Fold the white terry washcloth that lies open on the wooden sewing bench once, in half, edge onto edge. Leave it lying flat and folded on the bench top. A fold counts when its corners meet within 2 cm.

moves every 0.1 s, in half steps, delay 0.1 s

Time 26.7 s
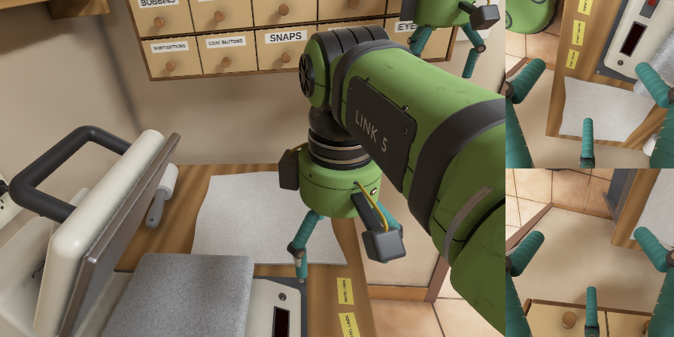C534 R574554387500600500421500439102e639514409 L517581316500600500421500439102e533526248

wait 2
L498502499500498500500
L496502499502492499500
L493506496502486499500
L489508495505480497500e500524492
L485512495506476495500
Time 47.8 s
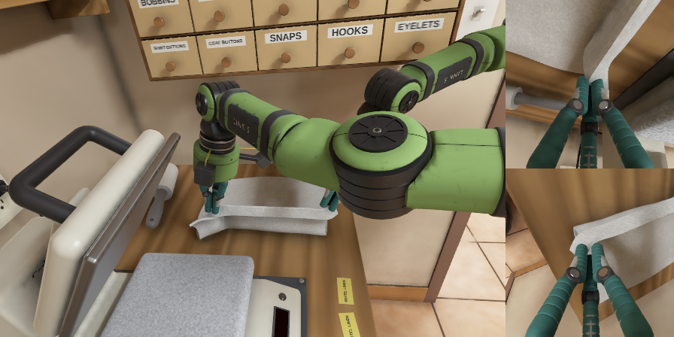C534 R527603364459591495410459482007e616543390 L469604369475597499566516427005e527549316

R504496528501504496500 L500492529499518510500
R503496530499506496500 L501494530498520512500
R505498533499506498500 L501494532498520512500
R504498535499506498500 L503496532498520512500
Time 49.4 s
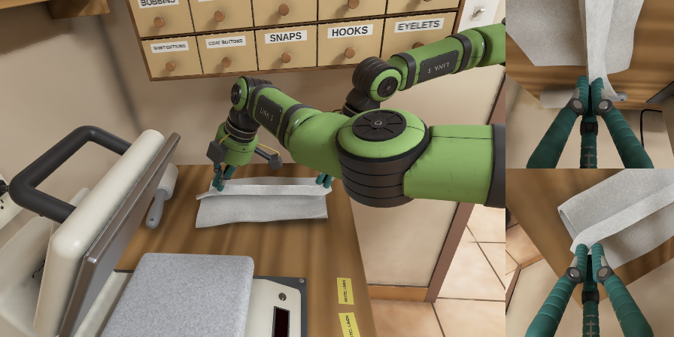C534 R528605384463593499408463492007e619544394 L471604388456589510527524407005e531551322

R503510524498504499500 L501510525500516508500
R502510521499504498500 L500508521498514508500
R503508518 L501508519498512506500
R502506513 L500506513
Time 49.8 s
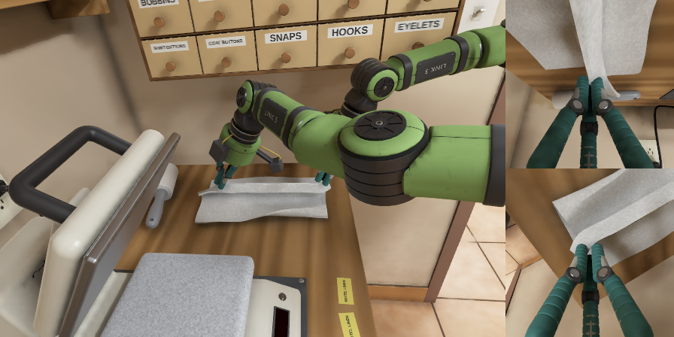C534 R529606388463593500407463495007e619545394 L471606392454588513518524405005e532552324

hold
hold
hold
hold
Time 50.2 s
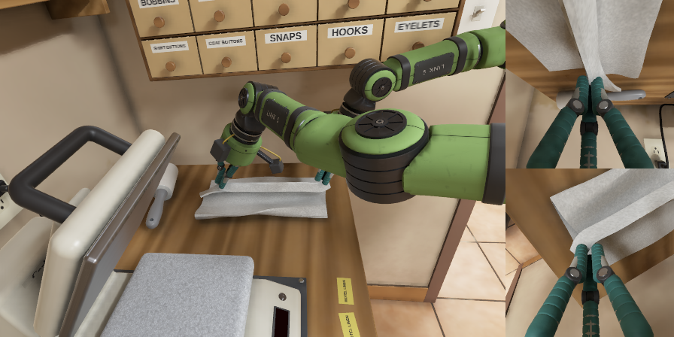C534 R529607388463593500407463495007e619545394 L471606393453587514517524404005e532552324

hold
R501502504500502500500 L498502506501502502500
R500504506 L499502510
R501506511500504500500 L502506515
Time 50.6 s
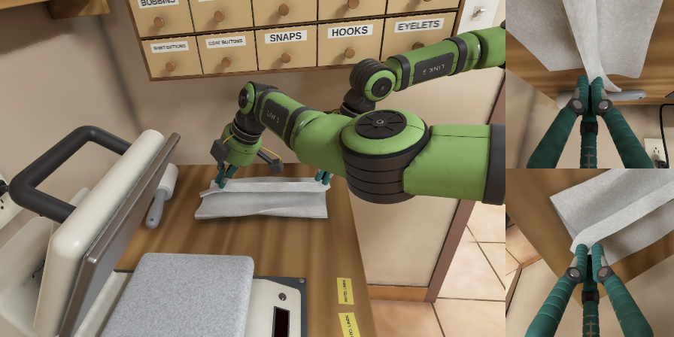C534 R529607389463593500407463495007e619545394 L471607394453587514516525404005e532553325

R502508515 L501506517501502504500
R501508517500504500500 L502508520
R502510520500504500500 L502510520503502505500
R502510520500506500500 L502512521503502505500
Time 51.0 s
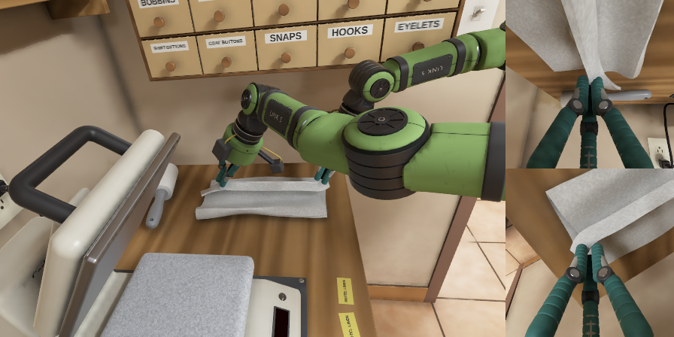C534 R529608391463593501407463497007e619546394 L471608396451586515515525404005e534553327

R502512520 L502514520503502505500
R502514520500506500500 L502514521502504507500
R502514520498506499500 L502514521
R501516517498506501500 L502516520502502507500
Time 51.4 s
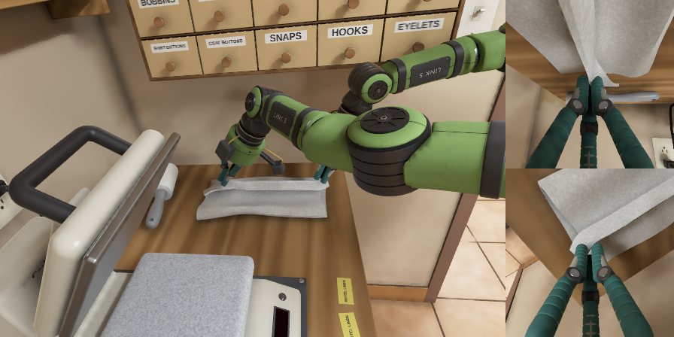C534 R529610394463593502407463500007e619547395 L472610399449585517513527405005e536554330

R501516517498506501500 L501516517503502505500
R502518515 L502516515502502507500
R502518515500506500500 L501516517
R502516513 L500514515501502504500
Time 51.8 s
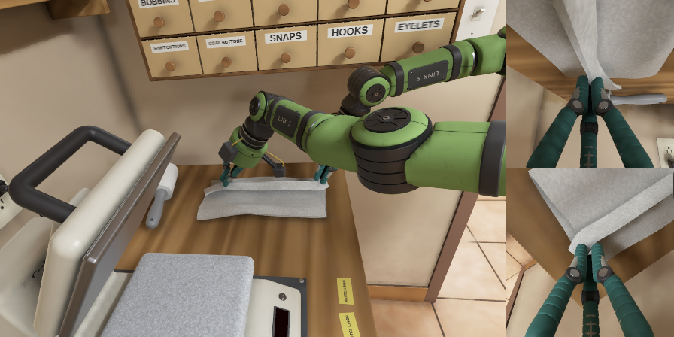C534 R529613396463593502407463503007e620549395 L472612402447583518511528405005e538555332

R501516511500504500500 L500514513501502504500
R502514509500504500500 L499514510
R502512507 L500512506501502504500
R501508504 L498510506
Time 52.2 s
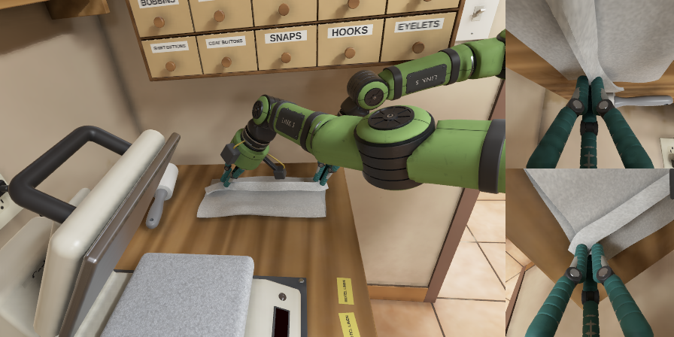C534 R529615398463593502407463504007e620550395 L472614403446582519510529405005e540556335

R501506504500502500500
hold
hold
hold
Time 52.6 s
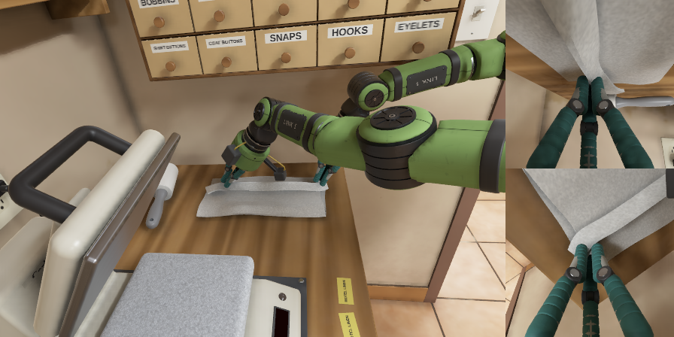C534 R530615398462593502408462505007e620551395 L472615404445581519510529405005e541557335

hold
R499500502501500498514 L498500499502500501514
R499500502501500498521 L498498501502500501522
R499498502 L498496501
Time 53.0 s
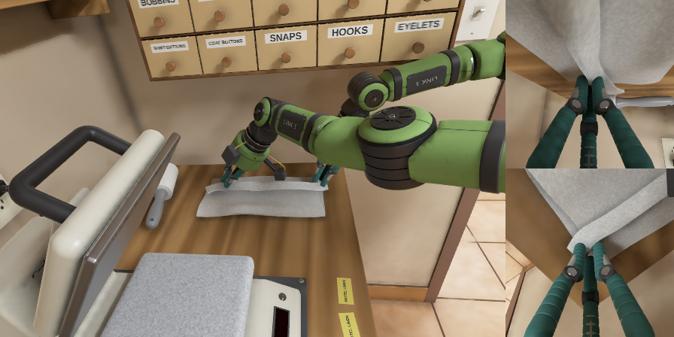C534 R530615399463593503407463505028e620551394 L472614404445581520510530405027e540557334

R498494499500500500513 L501496502500500500520
L501492502
R499494502500500500514 L501492502500500500514
R499494502 L499492502
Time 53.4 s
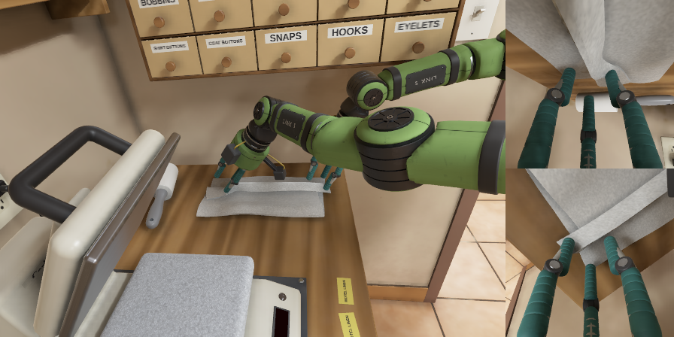C534 R530615399463593503407463505050e620550395 L472613404445581520510530405050e540556334

R499494502500500500514 L499492502500500500514
R500494500
R500496500500500500514 L501492502500500500515
R501496502 L501492502
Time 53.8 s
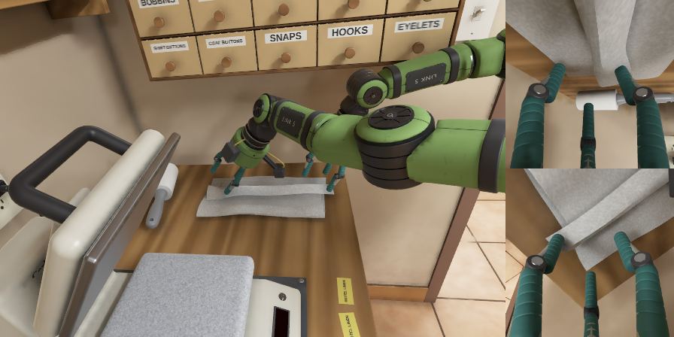C534 R529614399463593503407463505074e620550395 L472612404445581520510530405074e540556334

R501496502 L501492502
hold
hold
hold
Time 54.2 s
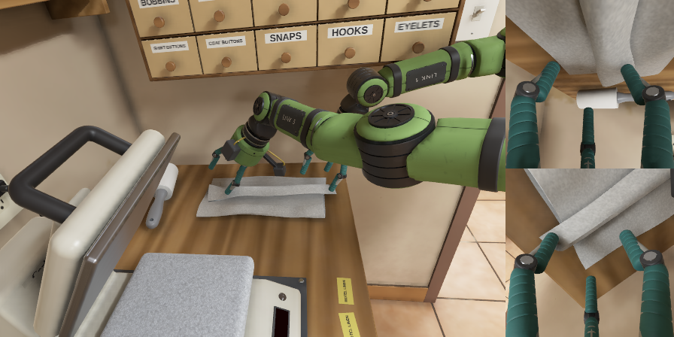C534 R530613399463593503407463505076e620549395 L472612405445581520510530405076e540555334

hold
R499498504 L499498504500502500500
R500498508502500501500 L500498506502502501500
R499498510504500501500 L500498513504504501500
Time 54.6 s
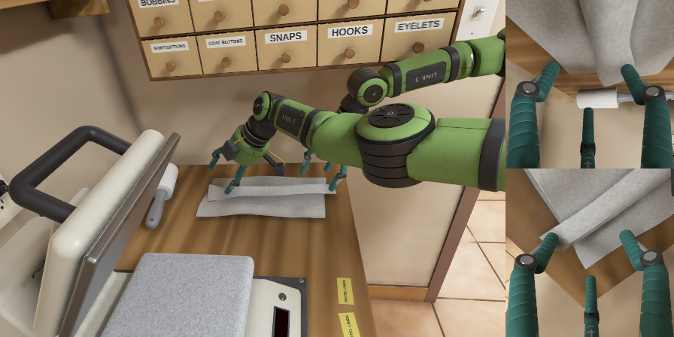C534 R529613399463593503407463505076e620549395 L472611405445581520509530405076e540555335

R498498512506502500500 L500498515506504502500
R500498515506502500500 L500498515508506502500
R499498516506502500500 L502498515508506500500
R499498516508502500500 L501498517508506500500
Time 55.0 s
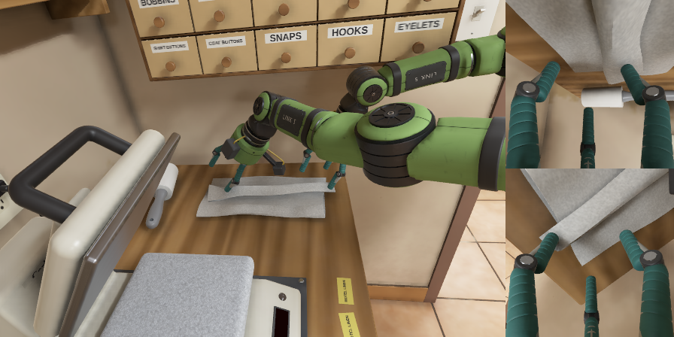C534 R529613401463593506407463505076e620549395 L472611407445580524506533406076e540556334

R499498518508502500500 L501500517508506500500
R499498518508502500500 L501500519508506502500
R497498516506500500500 L501498519508506502500
R497498516507500498500 L501498517508506502500
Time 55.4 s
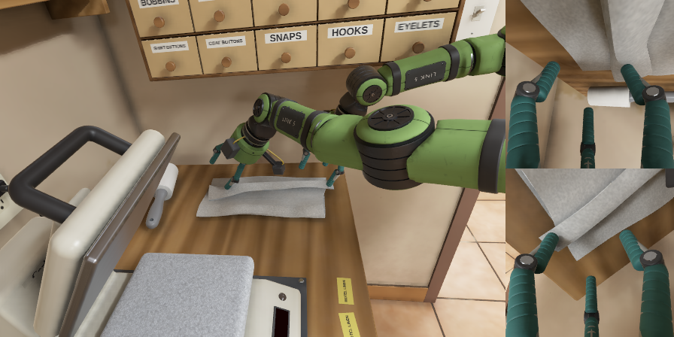C534 R529612404463592510407462504076e619549394 L472611410445578530503537407076e540556334

R497498516509500498500 L501498517508506502500
R497498518509502498500 L501500517508506502500
R499498518508502500500 L501498517508506502500
R499498518508502500500 L501498519508506502500
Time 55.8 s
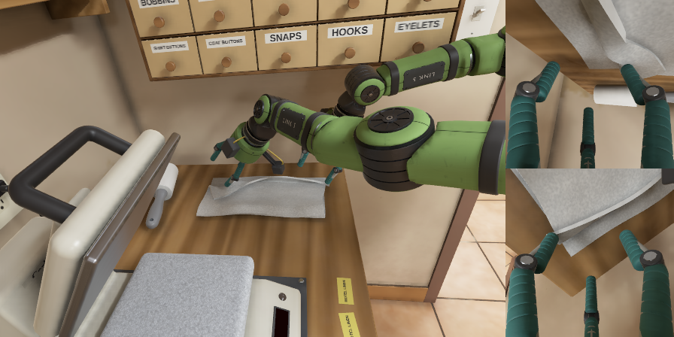C534 R529612407464592514407463503076e618548393 L472610412445576534500540409076e540557334

R499498518 L501498519508506502500
R497498518506502500500 L501500519508506502500
R497498518506502500500 L499500516508506500500
R497500516508502500500 L499500516508506500500
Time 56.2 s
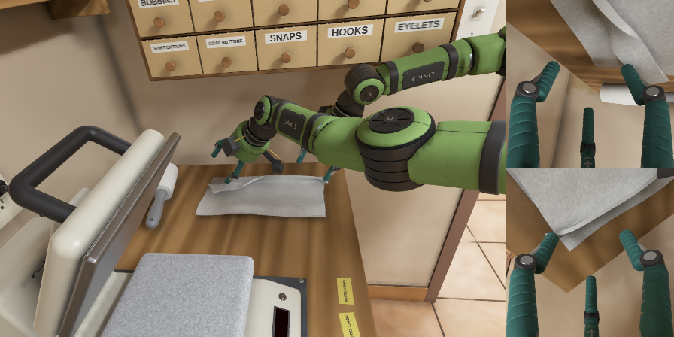C534 R529612409464591517407463502076e618548392 L473610415445574539497544410076e540557335

R498500514508500500500 L498500514508504500500
R498500514506500500500 L499500516508504502500
R498498512506500500500 L500498513506504502500
R500498508 L501498511
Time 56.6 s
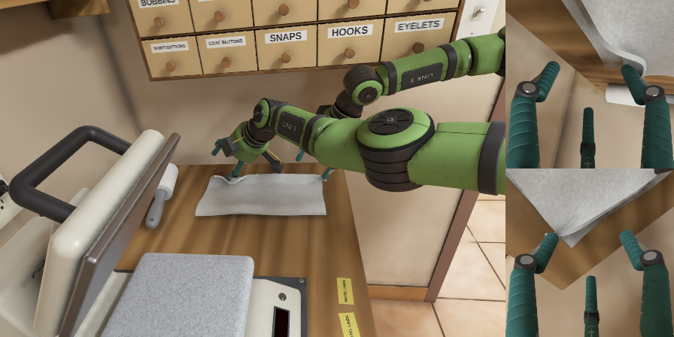C534 R528612412464591521407463501076e618548392 L472610417446573543494547412076e541558335

hold
hold
R499500502
hold
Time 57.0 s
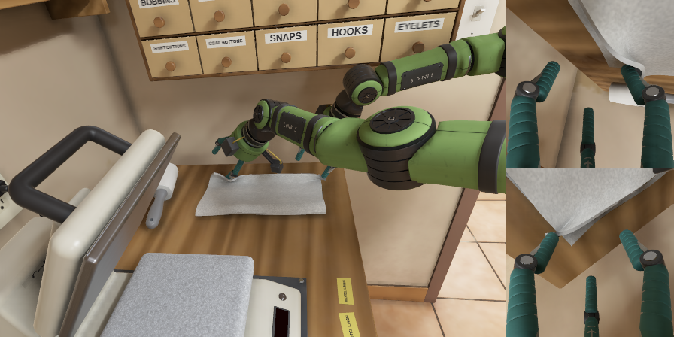C534 R528611412464591522407463501076e618548392 L473610418446572544494548413076e541557336

L500500500
hold
hold
R499498502502500501500 L499498502
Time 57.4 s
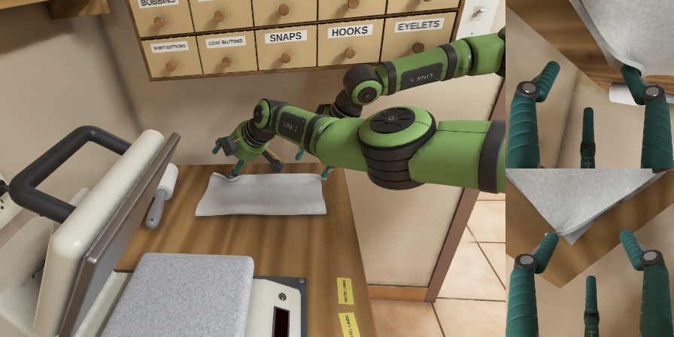C534 R528611412464591522407463501076e618548392 L473610418446572544494548413076e541557336

R501496504 L501496504501502502500
R502490507506502502500 L502490507
R502486509505502504500 L502488507503504503500
R502484507507502504500 L502486507e490490491
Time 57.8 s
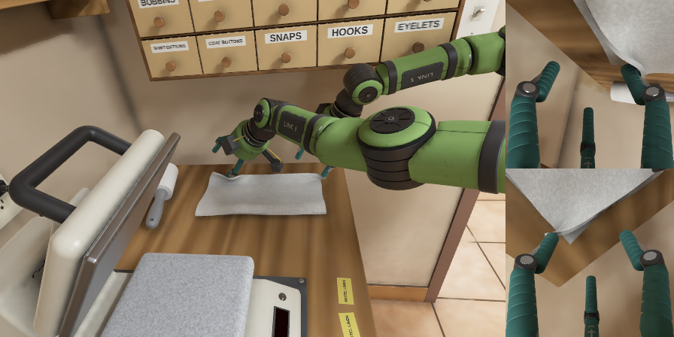C534 R528610413463590524408462501076e618547393 L473609419446571545492549413076e541557335

R502482507509500505500 L502482509503504503500e488490490
R502480507509500505500 L502480507503502503500e488488490
R502476507509502505500 L504478507503502503500
R501474502509502505500 L505476506503502503500
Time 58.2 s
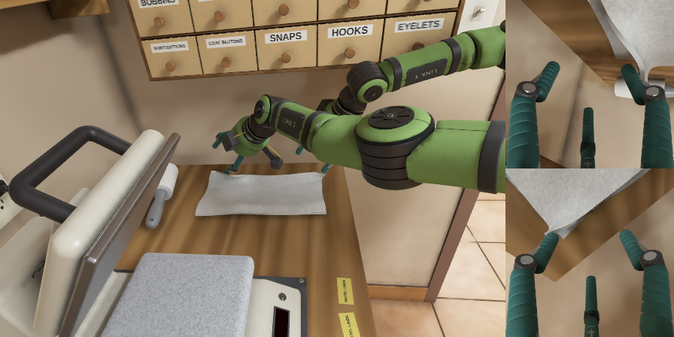C534 R529607414461588528409459499076e620545396 L473606420446570547490550414076e539556334

R502474501509502505500 L503474505503504505500
R504474501509500505500 L501474502
R502474501509500505500 L501476502503504503500
R502476501507500504500 L504478501
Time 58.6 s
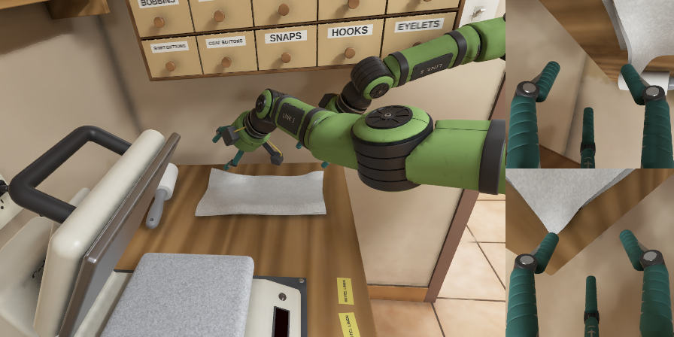C534 R529603414459585533410457498076e621541398 L474602421445568548488551415076e537555332

R502480499505502504500 L502480501503502503500
R502486499
L502492501
R500498500502500501500
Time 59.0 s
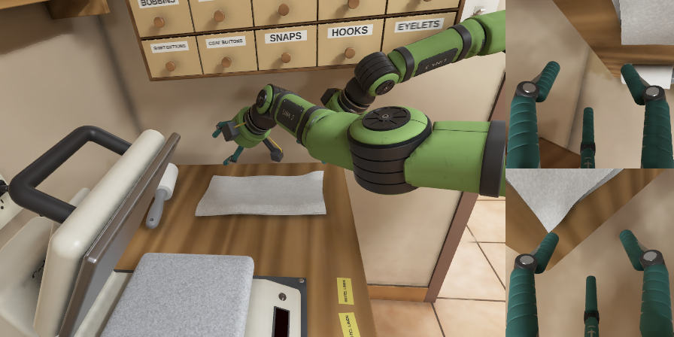C534 R529601414458584535410456497076e622540399 L474600421444567550486552416076e536554330

R500500500
hold
hold
hold
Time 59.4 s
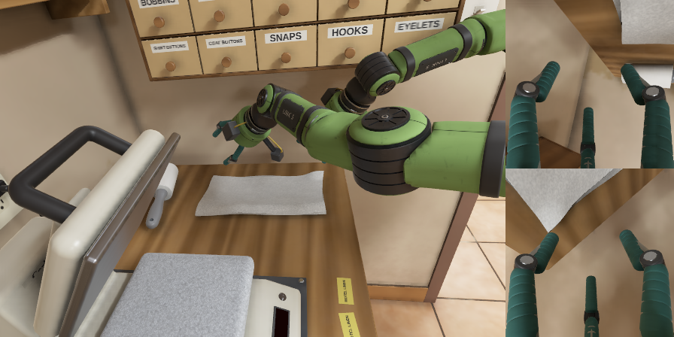C534 R529601414457583535410456497076e622539399 L474599421444566550486552416076e536554330

hold
hold
hold
hold
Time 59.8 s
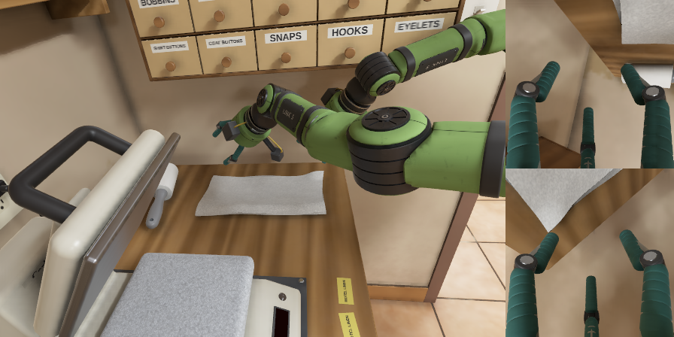C534 R529601414457583535410456497076e622539399 L474599421444566550486552416076e536554330

hold
hold
hold
hold
